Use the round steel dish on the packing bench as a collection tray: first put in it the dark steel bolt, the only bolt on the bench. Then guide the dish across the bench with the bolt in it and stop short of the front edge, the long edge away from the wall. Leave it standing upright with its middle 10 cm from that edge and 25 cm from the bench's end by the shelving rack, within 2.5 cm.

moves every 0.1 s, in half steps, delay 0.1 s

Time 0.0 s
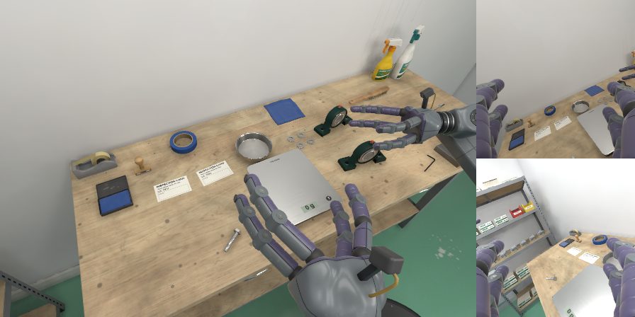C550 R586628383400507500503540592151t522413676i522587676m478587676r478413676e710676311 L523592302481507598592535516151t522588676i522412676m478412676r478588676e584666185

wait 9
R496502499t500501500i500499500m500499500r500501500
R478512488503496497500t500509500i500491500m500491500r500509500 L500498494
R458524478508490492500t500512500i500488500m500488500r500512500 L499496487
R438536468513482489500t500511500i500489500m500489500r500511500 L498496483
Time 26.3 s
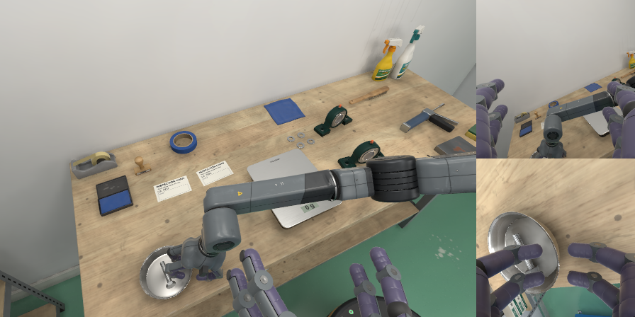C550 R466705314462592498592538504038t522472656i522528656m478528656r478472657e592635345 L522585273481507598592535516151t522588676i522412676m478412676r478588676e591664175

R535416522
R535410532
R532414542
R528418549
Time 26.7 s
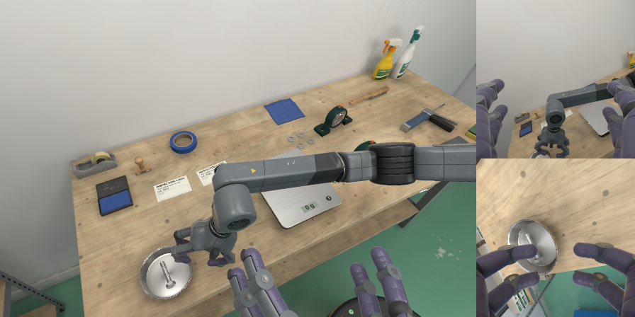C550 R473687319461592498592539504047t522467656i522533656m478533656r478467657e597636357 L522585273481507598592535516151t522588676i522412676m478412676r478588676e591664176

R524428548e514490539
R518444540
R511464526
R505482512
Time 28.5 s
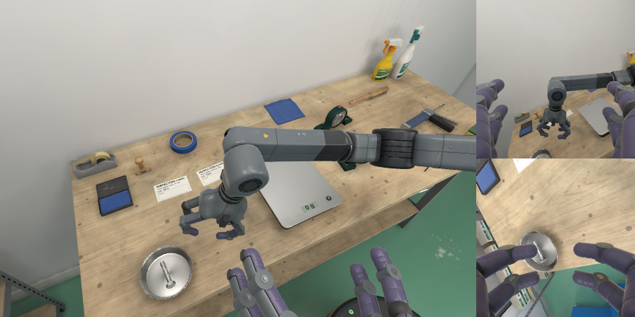C550 R478673330462593498592538504047t522467656i522533656m478533656r478467657e601634368 L522585273481507598592535516151t522588676i522412676m478412676r478588676e590664175

hold
hold
hold
hold
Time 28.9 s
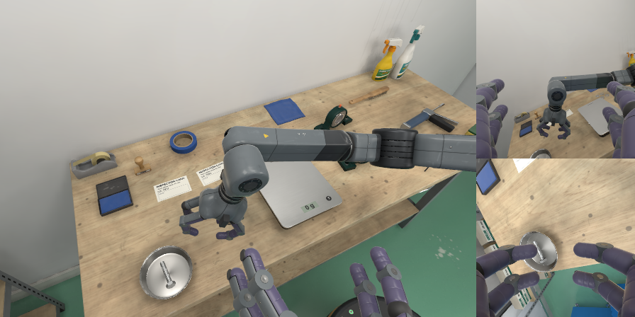C550 R478673330462593498592538504047t522467656i522533656m478533656r478467657e601634368 L522585273481507598592535516151t522588676i522412676m478412676r478588676e590664175

done
